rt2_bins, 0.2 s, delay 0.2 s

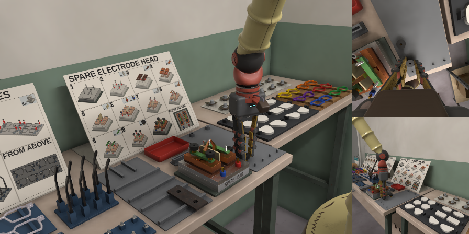R 607 -28 857, -1 0 -100, 9 -100 0, 23. Base. Camera -192 401 1342, 89 -25 -38, -29 -96 -5

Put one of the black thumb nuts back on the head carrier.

0 128 128 131 128 128 128 226 128 128 128
